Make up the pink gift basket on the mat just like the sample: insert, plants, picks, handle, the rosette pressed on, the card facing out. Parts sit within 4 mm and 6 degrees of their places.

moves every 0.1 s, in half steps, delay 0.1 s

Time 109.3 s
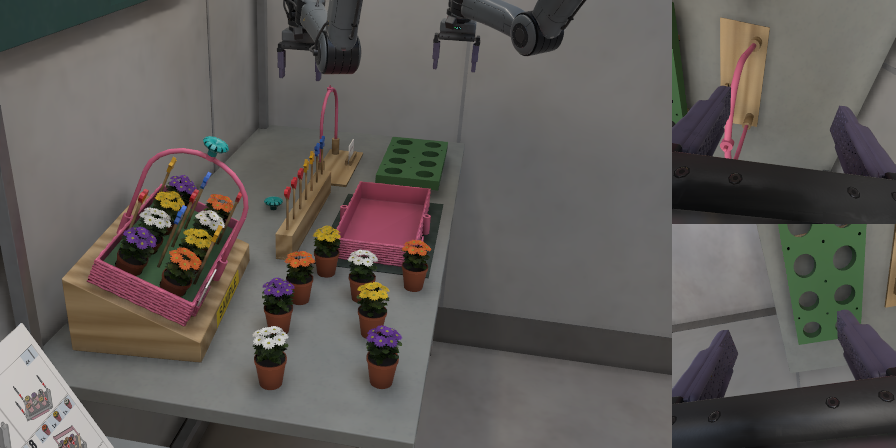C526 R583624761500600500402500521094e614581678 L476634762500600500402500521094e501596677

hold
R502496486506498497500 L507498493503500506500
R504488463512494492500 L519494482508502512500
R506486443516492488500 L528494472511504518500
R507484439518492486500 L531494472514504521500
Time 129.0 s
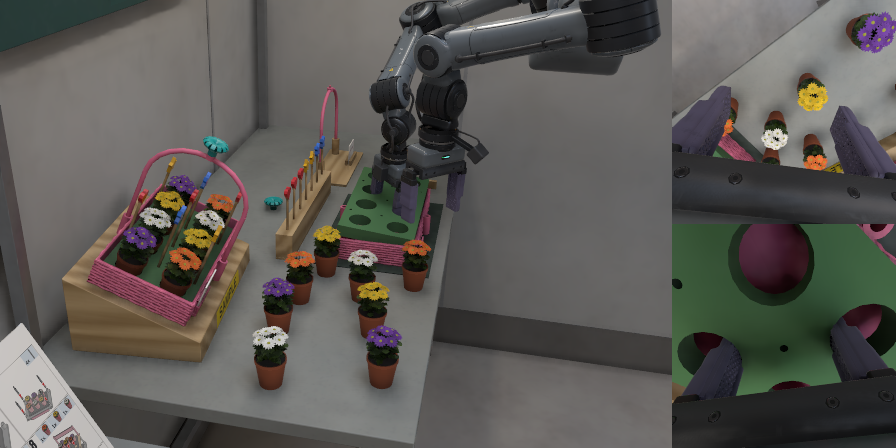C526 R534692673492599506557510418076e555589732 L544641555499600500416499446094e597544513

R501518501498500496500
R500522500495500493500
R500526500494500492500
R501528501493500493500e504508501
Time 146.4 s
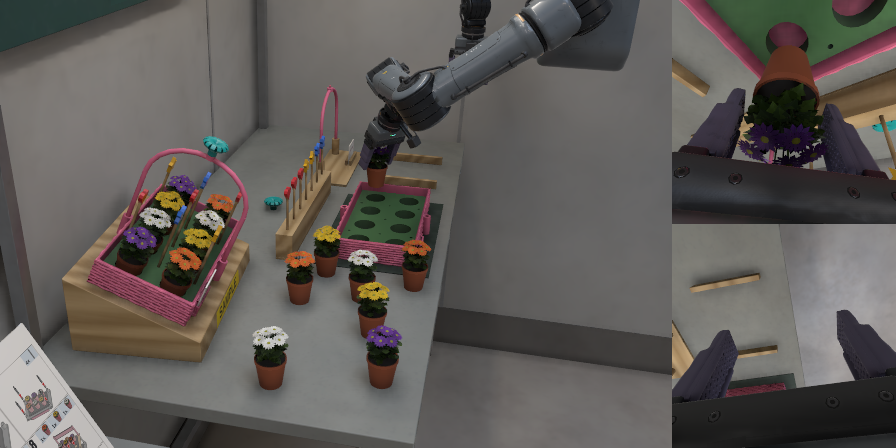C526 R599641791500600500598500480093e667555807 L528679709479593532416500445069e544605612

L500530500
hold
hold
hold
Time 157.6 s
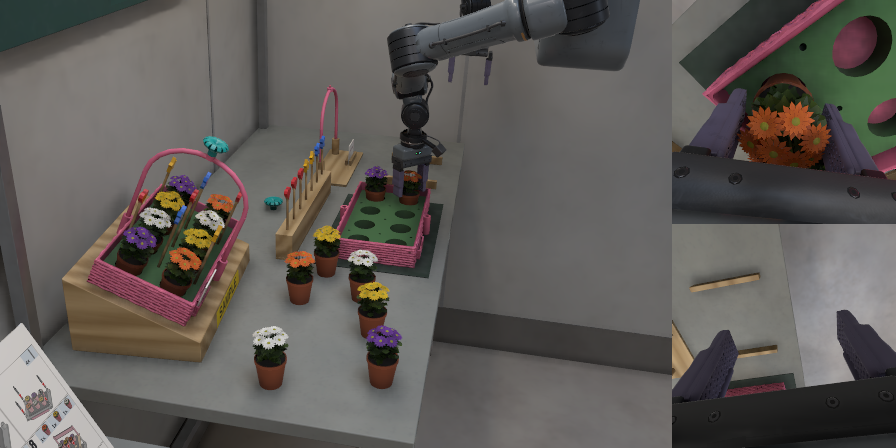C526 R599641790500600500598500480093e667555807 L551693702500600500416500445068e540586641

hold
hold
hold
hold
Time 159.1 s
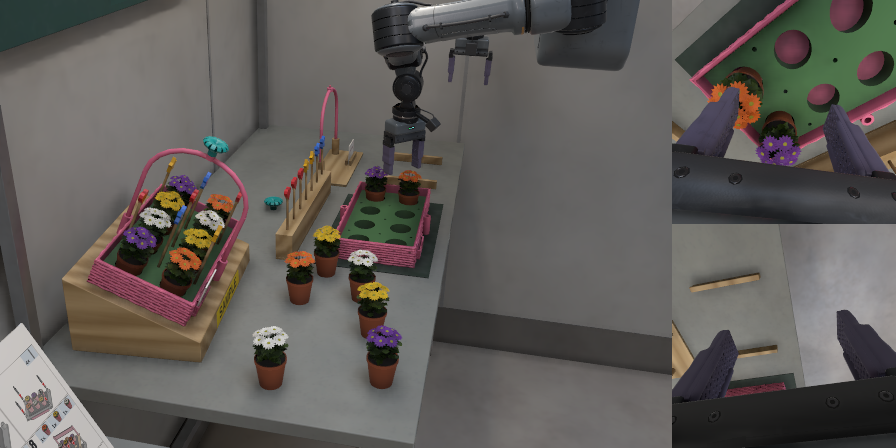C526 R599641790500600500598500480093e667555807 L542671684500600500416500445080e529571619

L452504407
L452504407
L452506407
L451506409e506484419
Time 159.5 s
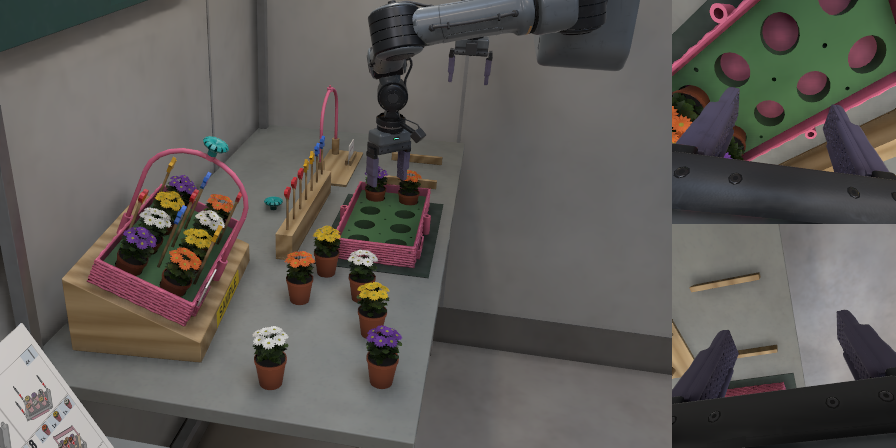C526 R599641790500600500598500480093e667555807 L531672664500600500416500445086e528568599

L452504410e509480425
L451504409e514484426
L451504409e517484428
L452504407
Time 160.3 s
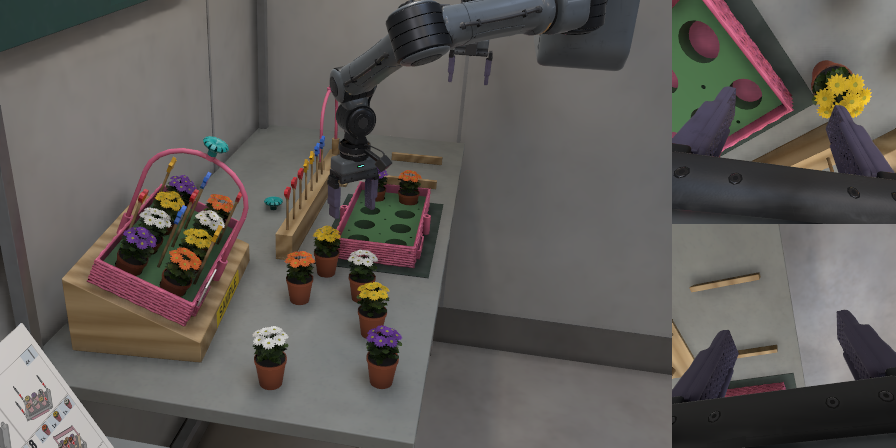C526 R599641790500600500598500480093e667555807 L509674623500600500416500445086e536563569

L463514428
L471516449
L486512474
hold
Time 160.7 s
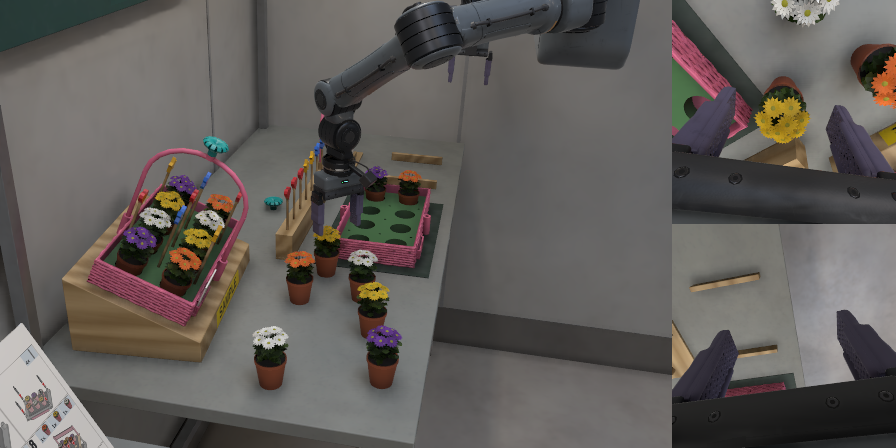C526 R599641790500600500598500480093e667554807 L502677612500600500416500445086e538563565

hold
hold
L489518517
L477538534
L478554536
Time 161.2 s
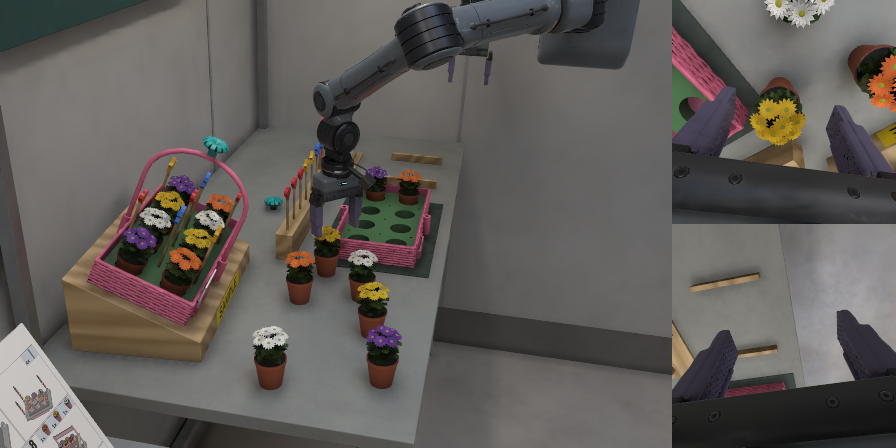C526 R599641790500600500598500480093e667554807 L501680614500600500416500445086e536566570

L484562526
L494560513
L499548504
L500528500
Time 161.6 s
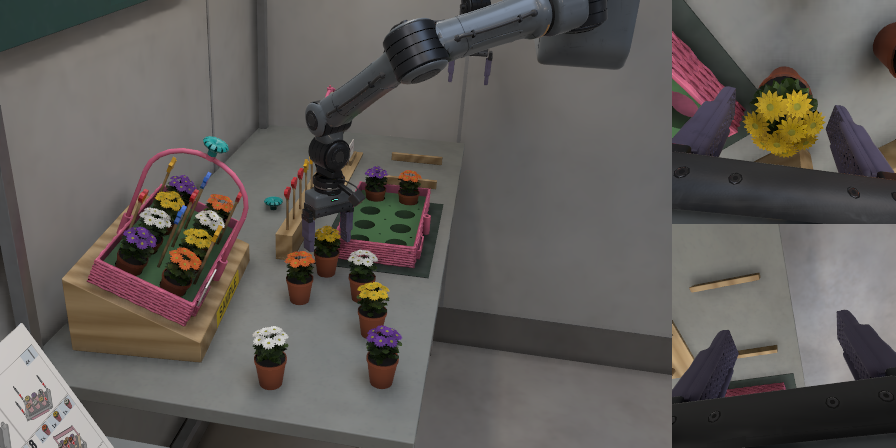C526 R599641790500600500598500480093e667554807 L498693619500600500416500445086e535574578

hold
hold
L499498499500500500476
hold
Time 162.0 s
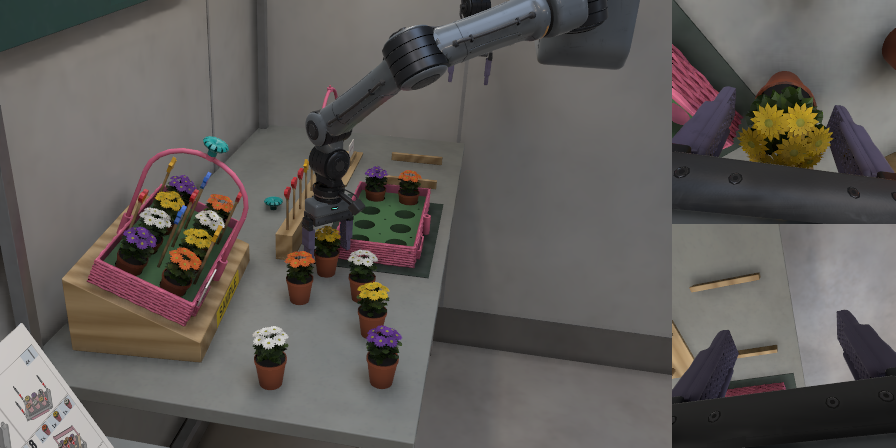C526 R599641790500600500598500480093e667554807 L498695619500600500416500445086e535575578

L500500500
Le495494506
hold
hold
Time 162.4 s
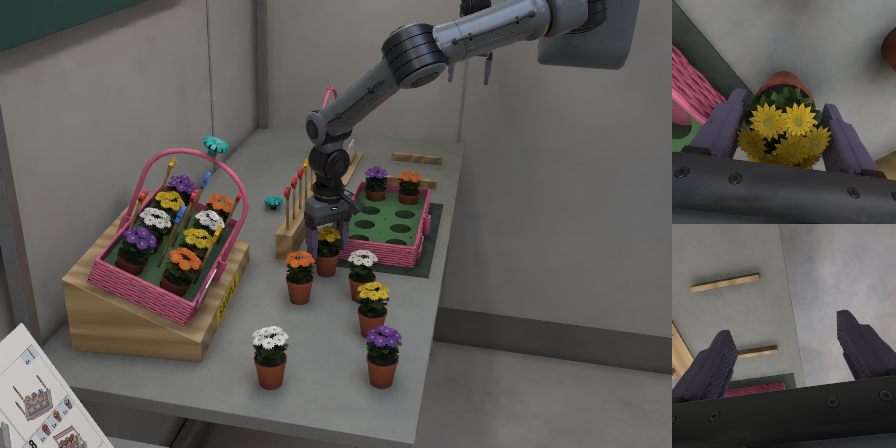C526 R599641790500600500598500480093e667554807 L498695619500600500416500445068e534574579

L500496500
L500476500
L500452500
L499432499
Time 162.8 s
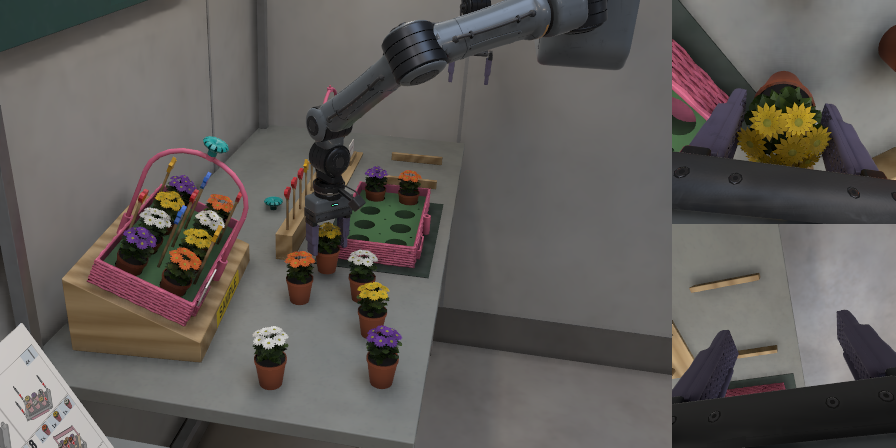C526 R599641790500600500598500480093e667554807 L498690619500600500416500445068e534571576

L500430497
L500456500
L501486501
hold
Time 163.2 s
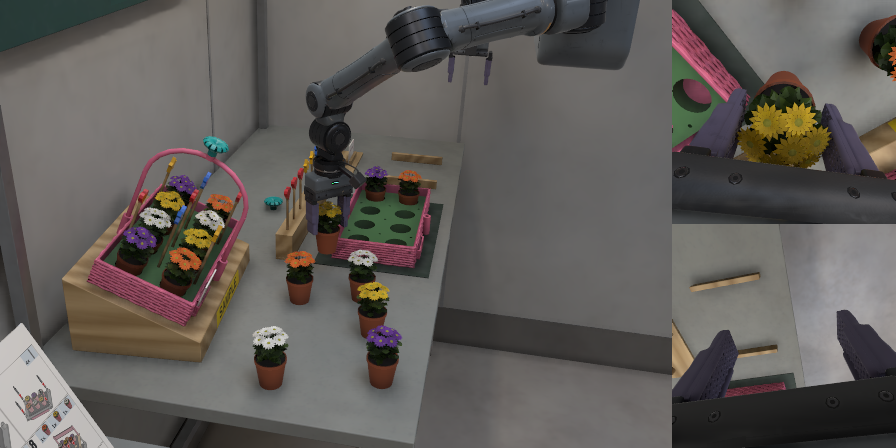C526 R599641790500600500598500480093e667554807 L498680619500600500416500445068e535566573

hold
hold
hold
L508488527
L521474554
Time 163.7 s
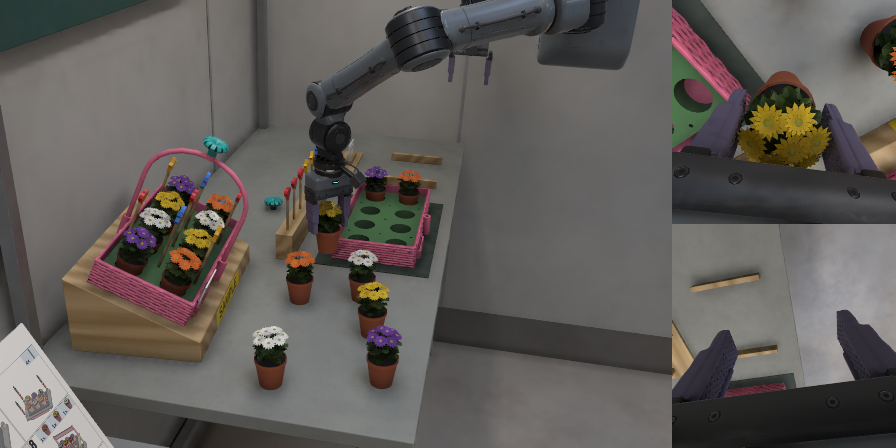C526 R599641790500600500598500480093e667554807 L499679621500600500416500445068e535565573

L530472579e482488538
L537478590
L538482595
L537482596
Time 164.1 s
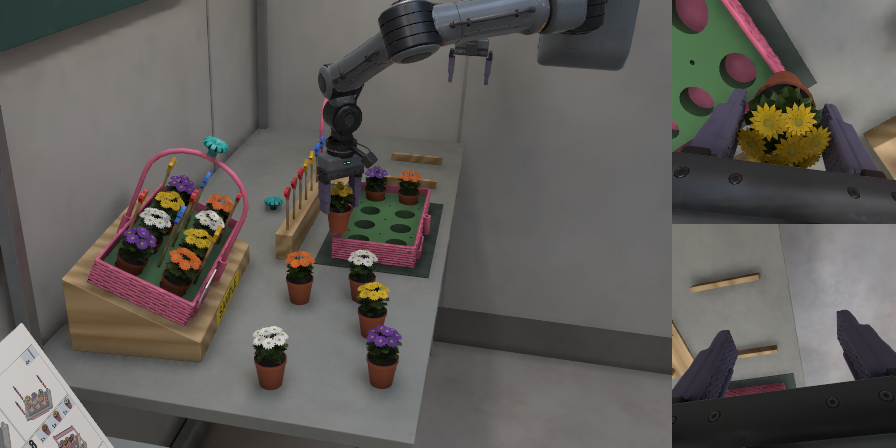C526 R599641790500600500598500480093e667555807 L506674639500600500416500445068e531564583

L537482596e483502566
L537484596e486502569
L537484596e489502571
L538484595e492504577
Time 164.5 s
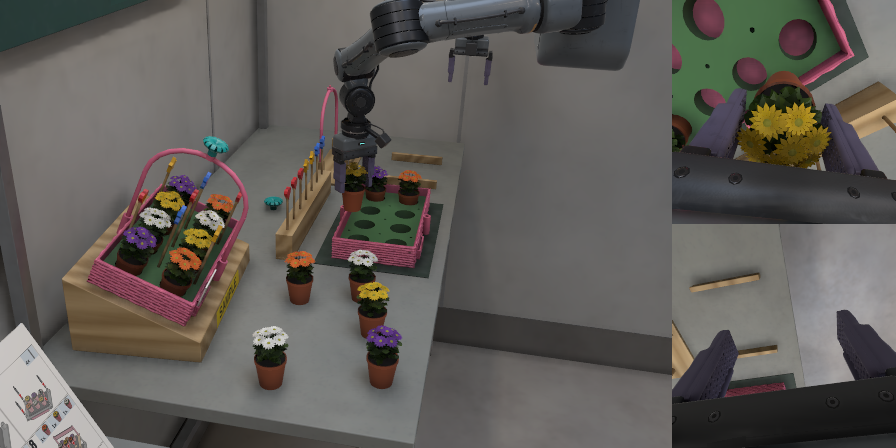C526 R599641790500600500598500480093e667555807 L515670661500600500416500445068e528565598

L537490596e497506581
L537502593e501510585
L533530582
L527554565
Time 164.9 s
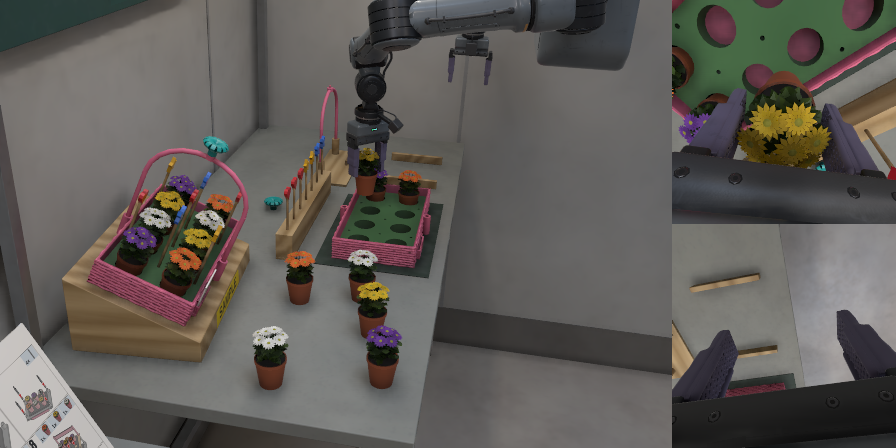C526 R599641790500600500598500480093e667555807 L523672681500600500416500445068e528568616

L517562540
L506556517
L500534503
L500510500
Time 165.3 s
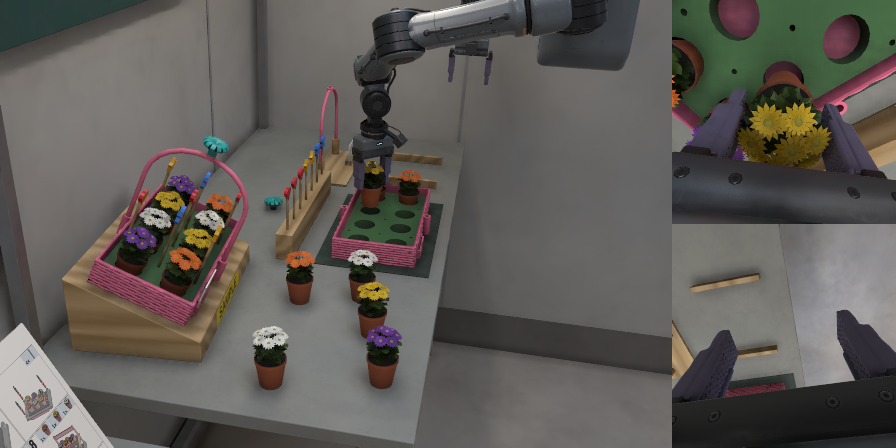C526 R599641790500600500598500480093e667555807 L525683686500600500416500445068e531576623

hold
hold
L500522500
L500544500
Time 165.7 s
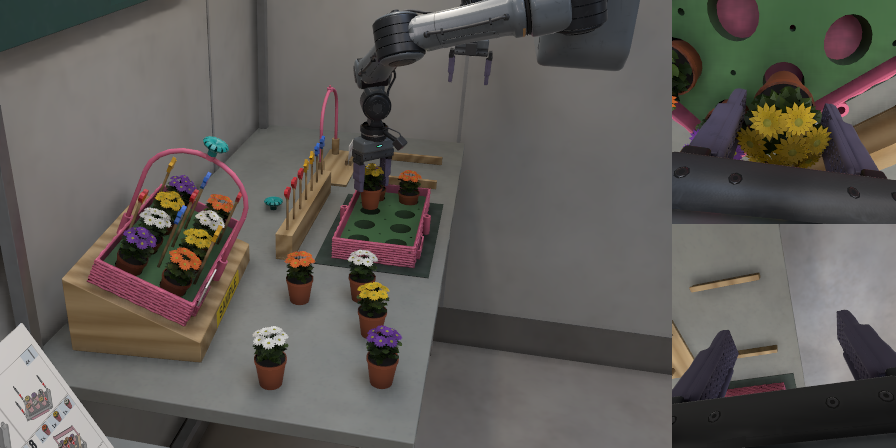C526 R599641790500600500598500480093e667555807 L525685686500600500416500445068e532577624

L501546501
L499534499
L499520499
hold
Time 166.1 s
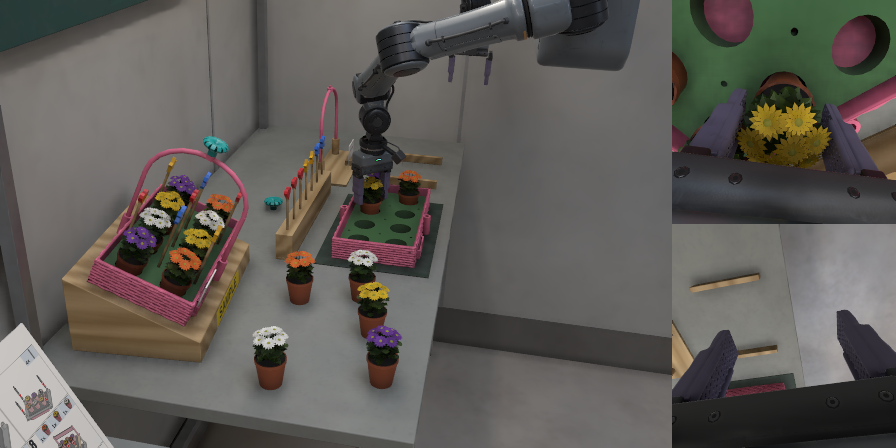C526 R599641790500600500598500480093e667555807 L525693686500600500416500445068e534582626

hold
L500500500500500500514
L500500500500500500512
hold
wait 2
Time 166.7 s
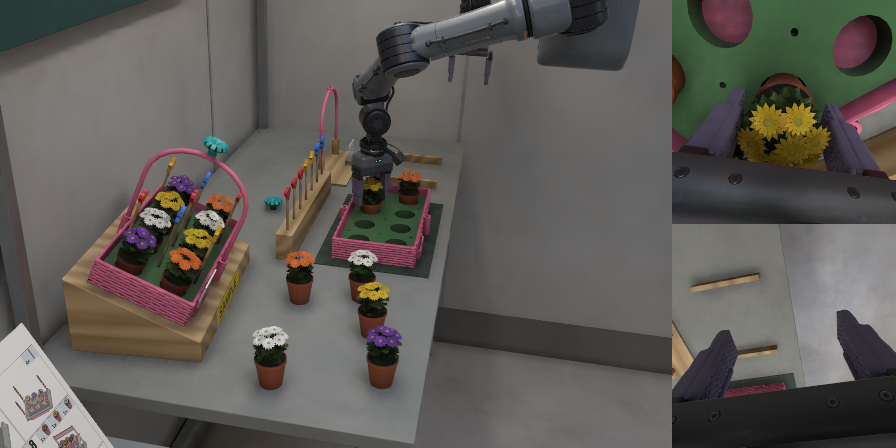C526 R599641790500600500598500480093e667555807 L525693686500600500416500445080e534582626

hold
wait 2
L500468497e490476493
L500436494e482456481
L496418478e477448460
